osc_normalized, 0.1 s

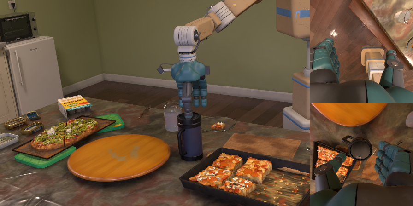R 463 -736 206, 0 -1 -100, -94 34 -1, 100, tips 0 -64 180, 43 61 184, 14 61 184, -14 61 184, -43 61 184. L 653 241 287, 0 0 -100, 0 -100 0, 156, tips 0 97 180, 43 -93 183, 14 -93 183, -14 -93 183, -43 -93 183. Camera 1952 -1021 728, -95 10 -31, 13 99 -9

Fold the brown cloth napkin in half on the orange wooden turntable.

[-0.005, 0.090, 0.014, -0.003, 0.008, 0.104, -0.01, 0.000, 0.020, 0.000, 0.000, -0.020, 0.000, 0.000, -0.020, 0.000, 0.000, -0.020, 0.000, 0.000, -0.020, 0.000, 0.000, 0.000, 0.000, 0.000, 0.000, 0.000, -1.00, 0.000, 0.000, 0.000, 0.000, 0.000, 0.000, 0.000, 0.000, 0.000, 0.000, 0.000, 0.000, 0.000, 0.000, 0.000]
